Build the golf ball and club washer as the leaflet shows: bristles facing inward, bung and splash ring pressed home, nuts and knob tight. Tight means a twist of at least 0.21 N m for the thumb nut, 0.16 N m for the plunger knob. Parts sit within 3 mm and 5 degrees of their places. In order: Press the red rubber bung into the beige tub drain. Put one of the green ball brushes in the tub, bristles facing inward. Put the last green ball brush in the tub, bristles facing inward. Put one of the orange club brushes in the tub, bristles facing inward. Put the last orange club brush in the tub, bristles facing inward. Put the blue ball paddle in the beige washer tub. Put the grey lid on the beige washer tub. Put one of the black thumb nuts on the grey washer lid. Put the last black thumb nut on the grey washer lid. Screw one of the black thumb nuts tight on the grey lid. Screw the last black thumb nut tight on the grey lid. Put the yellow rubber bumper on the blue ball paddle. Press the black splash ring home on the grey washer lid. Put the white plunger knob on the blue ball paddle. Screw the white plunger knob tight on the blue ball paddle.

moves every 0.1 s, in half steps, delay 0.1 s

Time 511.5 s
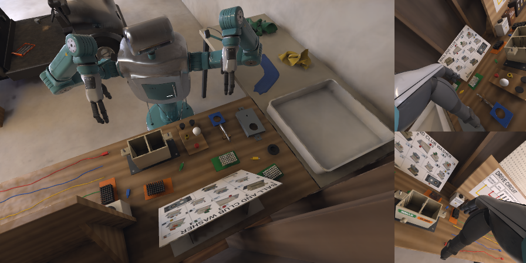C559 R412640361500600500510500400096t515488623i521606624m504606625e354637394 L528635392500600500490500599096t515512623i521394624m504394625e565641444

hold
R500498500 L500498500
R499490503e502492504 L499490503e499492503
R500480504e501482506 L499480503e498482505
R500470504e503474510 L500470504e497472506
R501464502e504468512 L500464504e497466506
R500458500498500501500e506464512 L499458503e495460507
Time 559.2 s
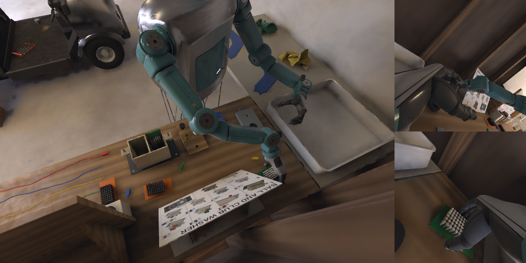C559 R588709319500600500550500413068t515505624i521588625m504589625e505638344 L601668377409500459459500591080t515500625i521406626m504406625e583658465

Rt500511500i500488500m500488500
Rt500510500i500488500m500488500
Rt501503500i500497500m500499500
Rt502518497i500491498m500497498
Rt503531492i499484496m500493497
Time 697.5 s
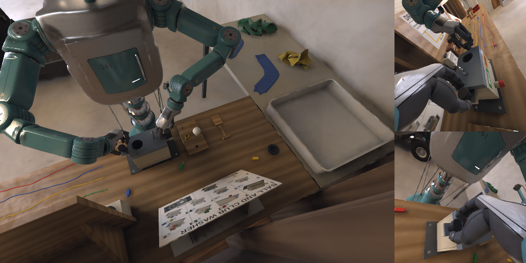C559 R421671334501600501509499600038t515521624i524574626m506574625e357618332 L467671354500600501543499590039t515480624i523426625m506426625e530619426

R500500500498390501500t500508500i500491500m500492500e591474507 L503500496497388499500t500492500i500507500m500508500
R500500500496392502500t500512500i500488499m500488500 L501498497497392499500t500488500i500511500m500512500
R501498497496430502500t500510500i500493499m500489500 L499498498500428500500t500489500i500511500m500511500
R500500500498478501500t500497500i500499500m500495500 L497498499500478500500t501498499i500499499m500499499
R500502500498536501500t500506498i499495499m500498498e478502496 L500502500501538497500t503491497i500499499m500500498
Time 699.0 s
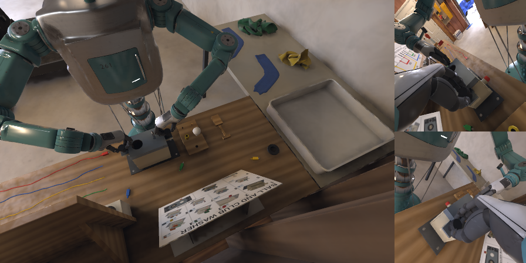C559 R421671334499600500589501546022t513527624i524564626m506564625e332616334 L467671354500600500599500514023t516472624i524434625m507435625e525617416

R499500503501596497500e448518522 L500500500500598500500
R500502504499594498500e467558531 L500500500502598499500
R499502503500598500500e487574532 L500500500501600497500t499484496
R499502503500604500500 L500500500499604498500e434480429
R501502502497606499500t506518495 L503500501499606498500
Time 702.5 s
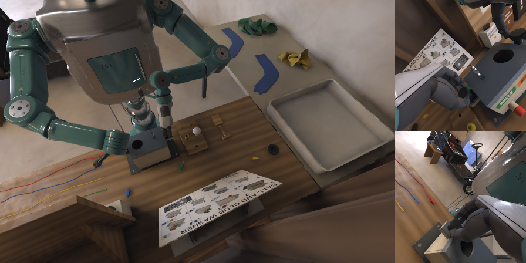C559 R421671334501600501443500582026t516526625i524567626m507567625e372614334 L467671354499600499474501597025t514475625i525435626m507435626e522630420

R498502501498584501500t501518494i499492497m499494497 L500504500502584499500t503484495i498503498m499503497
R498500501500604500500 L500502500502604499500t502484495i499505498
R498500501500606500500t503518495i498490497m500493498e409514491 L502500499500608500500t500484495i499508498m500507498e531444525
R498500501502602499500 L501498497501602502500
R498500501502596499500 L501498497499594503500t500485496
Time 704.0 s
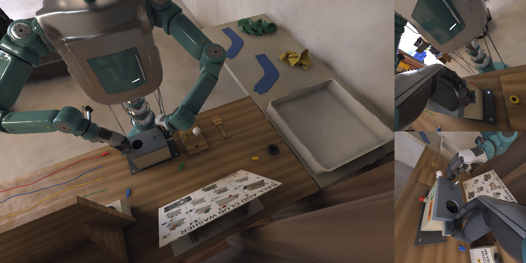C559 R421671334499600500593501464022t513528624i524565625m506565624e326626340 L467672354499600500575500434023t515471624i524434625m506434624e511616398

R503502501499610498500 L500500500501608497500e433474440
R503502501499602498500 L501500502501600497500e444468453
R503500501498564501500 L501498502500562500500t499485496
R503500501498524501500 L503498501500522500500
Rt506518495i498491497
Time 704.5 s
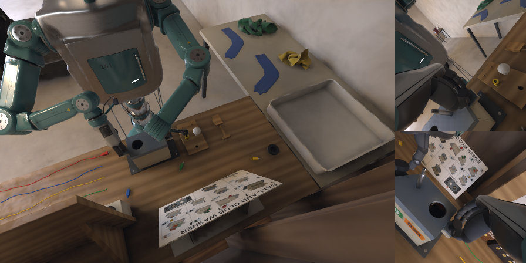C559 R421671334500600500550500414022t514528624i524565625m506565624e337636341 L467672354500600500518500402023t514472624i523434625m506434624e500611389

L500500500
Rt506517495 Lt501485496
R503500501500500500500t502508498i499496499m500497499 L500500500500500500500t500493498i500503499m500503499
R503502501t499500500i501500500m500501500 Lt500501500i500499500m500500501
R503502501500474500500t499499500i500501500 L500500500500474500500t500501500m500499500
R503502501500430500500t500499500i500502500m500502500 L500500500500430500500t500502500i500499500m500498500e538506525
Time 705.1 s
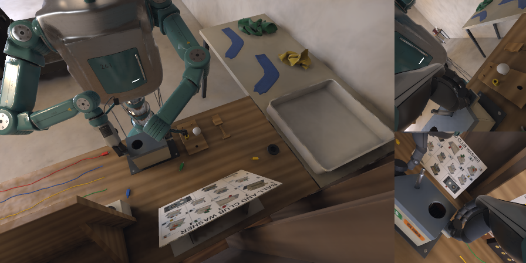C559 R421672334501600500552500414024t514526624i524566625m506566624e335635341 L467671354500600500520500402025t513473624i524433625m506433625e501611389

R501502502500400500500t500498500i500502500m500502500 L500500500500400500500t500502500i500498500m500498499
R500500500500392500500t500497500i500503500m500503500 L500500500500392500500t500503500i500497500m500497500
R500498500500394500500t500494500i500506500m500507500e472440485 L500500500499394503500t501505500i500494500m500495500e570506565
R500498500499400498500t501495500e494428476 L500500500499400503500
R500498496501404497500t501497500m500503500 L502498499499404503500t502503500
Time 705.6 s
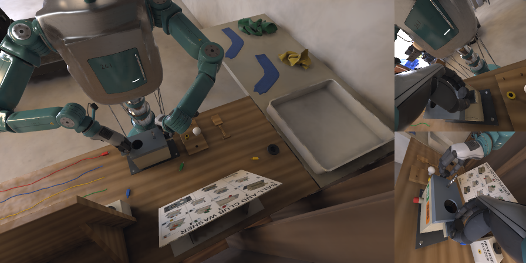C559 R421672335499600500599501485035t514522624i524571625m506572625e325621338 L467672354501600500588499452035t513478624i524428625m506428625e517612403

R499498494502406499500m500500501 L500500500501404502500
R501498497502404499500 L500500500500404500500
R503498501499406498500 L500500500498406501500e542486564
R501500502500408500500 L500498500498410501500
R500500500500412500500 L497498499498414501500m500499501
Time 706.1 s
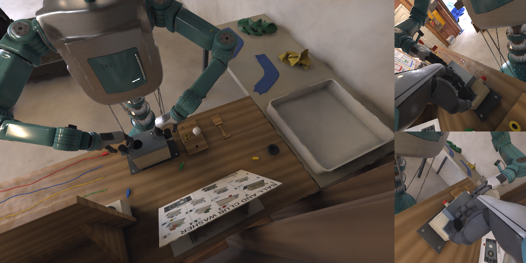C559 R421672334500600500576500564039t515520624i524573625m506574626e338619334 L467672354501600500594499535038t515480624i524426625m506427625e529610419

R499500498500414500500e579494488 L496500502501416502500e516502535
R500500500500416500500 L496500502499418503500e505540531
R501500502498412501500 L498500501500410500500e493574526
R500500500498400501500 L502500499500398500500e479584511
R500500500498390501500t500506500i500495500m500494500 L502498499498388501500t500495500i500505500m500506499
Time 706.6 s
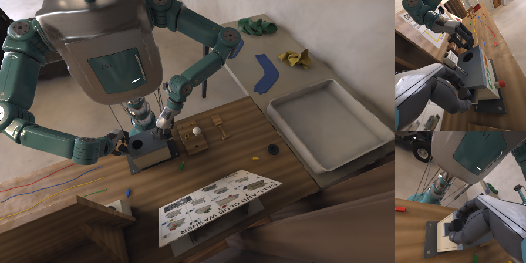C559 R421672334501600501507499600038t515520624i524573625m506573626e360617332 L467672354500600501541499591039t515480624i524426625m506426626e529621426

R500502500498388501500t500511500i500489500m500488500e586472509 L501498497497386499500t500490500i500510500m500512499
R500500500496414502500t500512500i500488500m500488500 L501498497499412498500t500489501i500511501m500512500
R499500498496458502500t500501500i499500500m500500499 L499500498499456498500t500501500i500499500m500499500
R500502500498514501500t500506498i499501499m500501498 L499502498501514497500t502495498i499498499m500499498
R500502500498568501500t501513496i499497498m500497497 L500504500501568497500t503487496i499502498m500503497
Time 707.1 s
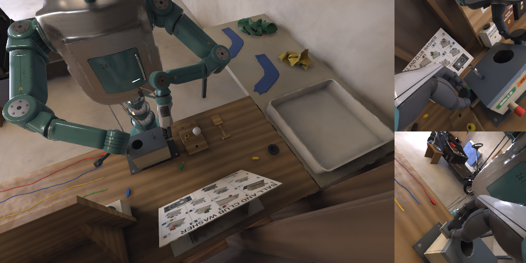C559 R421671334500600500443500582026t515525625i524566626m506565625e371613333 L467671354499600500474500597027t514475625i524433625m506433625e522630420

R499502498500598500500t501516495i499494498m500494498 L502502499502598499500t502483495i499506498m500507497
R497502499500608500500m500495498e413512489 L500500500500608500500t500485496e538446534
R498500501502606499500t504517495i499491498m500493498 L500500500500606500500t499484496i499507499m499507499e527440513
R498500501502598499500 L502500499499598503500m499507498
R498500501502592499500 L503500496499592503500t499485496
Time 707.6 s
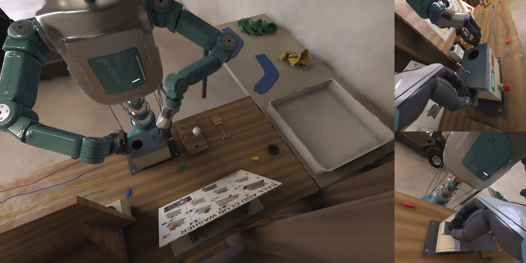C559 R421672334500600500525500597022t513528624i524565625m506563624e351616332 L467672354501600501557499582023t517472624i523434625m506435624e530617426

R498500501500594500500 L503500496501592502500
R498500501502596499500e413496511 L501500497500594500500
R498500501502596499500 L501500497500596500500
R497502504502596499500 L501500497501596502500
R498502505500594500500t506517496 L501500497501596502500
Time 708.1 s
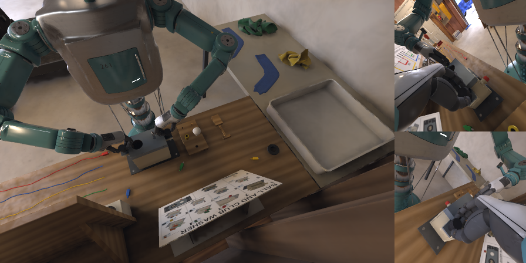C559 R421672334499600500589501545022t513528624i524565625m506563624e331615335 L467672354500600500599499513023t517472624i523434625m506435624e524617414

R498502505502592499500e459524521 L499500498500594500500
R501502506501592497500e475564529 L499500498500594500500
R501502506501600497500e494580532 L499502498500600500500e437480427
R501500506499608498500 L499500498500608500500t497485496
R501500506499612498500 L499500498500612500500e428476436
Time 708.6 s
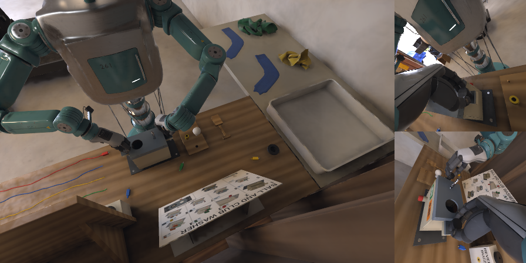C559 R421672334499600500592501462021t513528624i524565625m506563624e327628340 L467672354500600500574500433022t517472624i523434625m506435624e509615396

R503500505499610498500 L497502499500610500500e435468444
R503500505501578497500t507517495 L497500499500578500500
R505500504499534498500
R505500504499508498500 L498502501500508500500
hold
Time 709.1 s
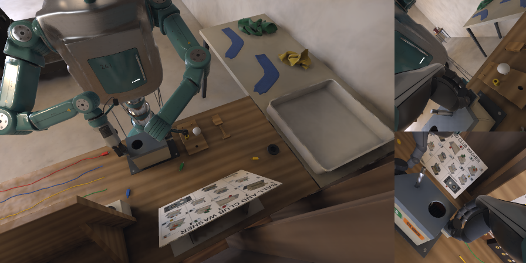C559 R420672334500600500550500414022t514528624i524566625m506563624e337636341 L467672354500600500519500402023t516472624i523434625m506434624e500611389

hold
R500500500500500500500 L500500500500500500500
hold
hold
R503500501
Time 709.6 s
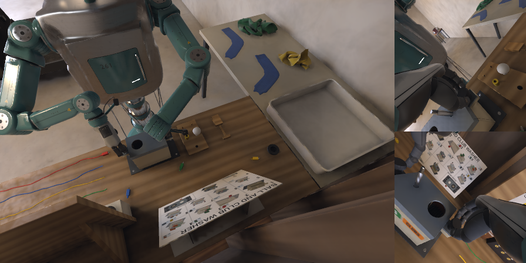C559 R420672334500600500550500413022t516528624i524566625m506563624e336636341 L467672354500600500519500402023t515472624i523434625m506434624e500611389

R500500500 L500500500
hold
hold
hold
R505500502t503514496i498492498m500495498 L500500500500502500500t499488497i500506498m501506498
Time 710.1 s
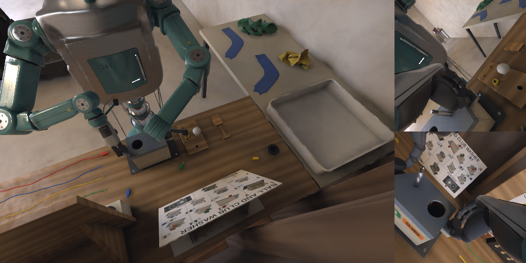C559 R420672334500600500550500413022t517528624i524566625m506563624e336636341 L467672354500600500519500402023t515472624i523434625m506434624e500611389

R509500504500494500500t501505499i499497499m500498499 L498502501500496500500t500496499i500502499m500502499
R508500503500456500500t500499500i500501500m500501500 L498502501500458500500t500501500i500499500m499500500e521490509
R506500503502414499500t501499500 L500502500500414500500t500501500i499498500m499499500
R505500504502394499500t501499500i501502500m500502500 L500500500500394500500t500501500i499498500m500498500
R502500504500392500500t501499500i500503500m500502500 L501500502501392502500t500502500i500498500m500497500
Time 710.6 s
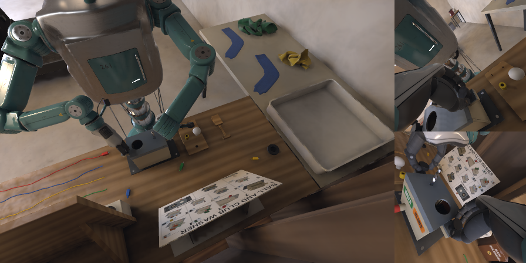C559 R421672334499600500586501448026t516525624i524567625m506566625e328629340 L467672354501600500563499422027t514474624i523432625m505433625e508611394

R501500502499398498500t500496500i500506500m500505500e481432481 L501500502501398502500t500505500i500495500m500495500
R499500498501406497500t499494500m500508500e502430474 L503500501501406502500t501507500
R499498494502410499500t499495500 L502500499498408501500t501505500m501497500
R500500496500410500500t499498500 L500500500498408501500t501502500i501498500e554492569
R500498500500408500500m500501501 L500500500498408501500m501499500
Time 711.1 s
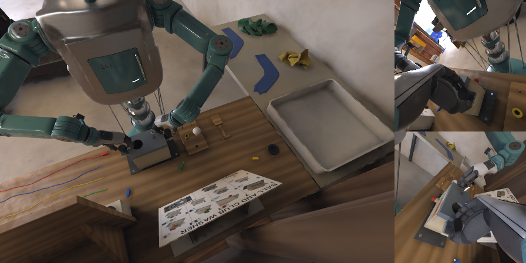C559 R421672334500600500595500532039t516520624i524573625m506574625e329618335 L467672354501600500600499498038t515480624i523427625m506427625e524611411

R500498500500410500500 L502500499498410501500
R501500502502414499500 L502500499498414501500
R500500500500416500500e572498487 L500500500501416502500m499498501
R500500500500418500500 L498500501501420502500m500499501e514500531
R500500500498418501500 L496498502501420502500e506536529
